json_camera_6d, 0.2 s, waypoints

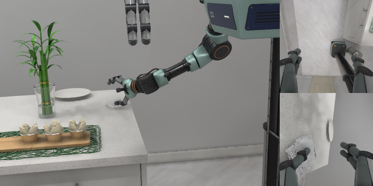R -117 -5 1766, -66 14 73, -24 -97 -3, 79, tips 0 -52 145, 12 44 147, -12 44 147. L -10 -116 734, 4 97 25, -12 -24 96, 126, tips 0 75 145, 12 -74 147, -12 -74 147. Camera 1415, -4 -97 -25
{"right": {"position": [-0.117, -0.005, 1.766], "rotation": [-0.709, 0.193, -0.678, -0.240, -0.971, -0.025], "gripper": 0.079, "thumb": [0.000, -0.052, 0.145], "index": [0.012, 0.044, 0.147], "middle": [-0.012, 0.044, 0.147]}, "left": {"position": [-0.010, -0.116, 0.734], "rotation": [-0.992, 0.068, -0.103, -0.117, -0.245, 0.963], "gripper": 0.126, "thumb": [0.000, 0.075, 0.145], "index": [0.012, -0.074, 0.147], "middle": [-0.012, -0.074, 0.147]}}

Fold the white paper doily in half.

{"right": {"position": [-0.122, -0.018, 1.757], "rotation": [-0.709, 0.194, -0.677, -0.241, -0.970, -0.026], "gripper": 0.080, "thumb": [0.000, -0.051, 0.145], "index": [0.012, 0.045, 0.147], "middle": [-0.012, 0.045, 0.147]}, "left": {"position": [-0.009, -0.116, 0.734], "rotation": [-0.992, 0.069, -0.103, -0.117, -0.245, 0.963], "gripper": 0.126, "thumb": [0.000, 0.075, 0.145], "index": [0.012, -0.074, 0.147], "middle": [-0.012, -0.074, 0.147]}}
